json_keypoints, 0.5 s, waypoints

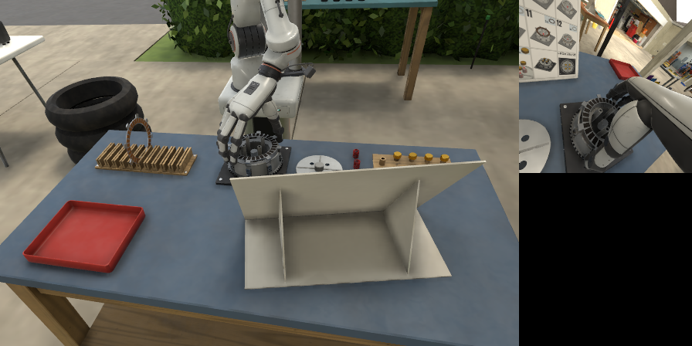R 532 116 70, 13 3 -99, 76 -65 8, 136, tips 21 -18 173, 30 151 175, 6 155 175, -17 148 173, -40 146 146. Base. Camera 1304 316 636, -75 -19 -64, -19 98 -7
{"arm": {"points": [516.6, 112.3, 188.6, 472.4, 166.1, 63.4, 591.0, 65.1, 75.7], "thumb": [21.3, -17.7, 172.9], "index": [29.5, 150.6, 175.0], "middle": [5.9, 155.3, 175.2], "ring": [-17.3, 148.2, 172.7], "little": [-39.6, 145.9, 146.3]}, "base": [0.0, 0.0, 0.000]}

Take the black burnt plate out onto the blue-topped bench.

{"arm": {"points": [516.1, 112.3, 194.7, 472.5, 165.5, 69.6, 589.8, 65.6, 81.8], "thumb": [20.5, -15.8, 173.2], "index": [29.2, 150.1, 175.5], "middle": [6.4, 151.2, 175.9], "ring": [-17.4, 149.0, 172.6], "little": [-39.9, 147.1, 146.2]}}
